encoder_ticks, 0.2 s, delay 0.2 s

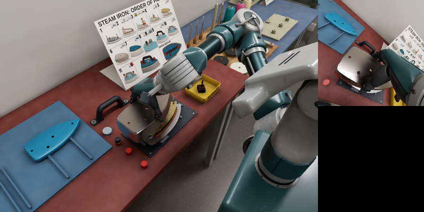R joints 115 49 -91 134 -103 93 -89, 431 -95 153, 1 0 -100, 99 -14 1, 96, tips 14 -13 122, 21 107 124, 4 103 126, -12 101 122, -28 98 105. Torso joints 551. Base. Camera 113 308 707, 38 -57 -72, -83 -56 0
3356,2607,1015,3572,874,3109,1039,96,14,-13,122,21,107,124,4,103,126,-12,101,122,-28,98,105,551,0,0,2048

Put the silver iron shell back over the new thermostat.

3361,2738,1004,3599,865,3083,937,89,14,11,128,21,94,127,4,97,126,-12,97,123,-28,100,105,550,0,0,2048
